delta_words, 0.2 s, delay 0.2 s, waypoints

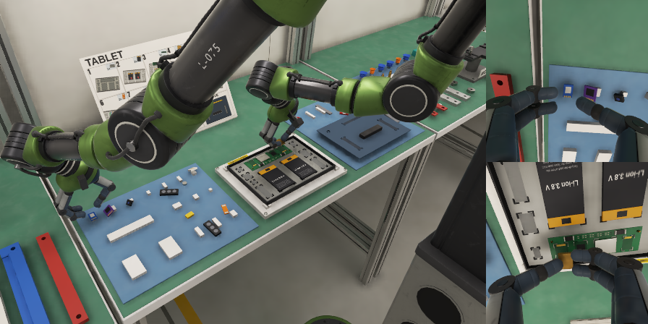R 119 678 910, 0 100 1, -82 1 -57, 10, tips 0 -14 129, 12 14 130, -12 14 131. L -354 690 645, 0 100 0, 80 0 60, 24, tips 0 21 129, 12 -20 131, -12 -20 131. Base. Camera 722, 1 64 77, 100 -2 0

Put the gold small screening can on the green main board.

R left 18 down 17 near 20 tipnear 1 ccw 2 close 10t500503499i500497499m500497498 L right 0 close 1t500500500i500501499m500501499 B500500500
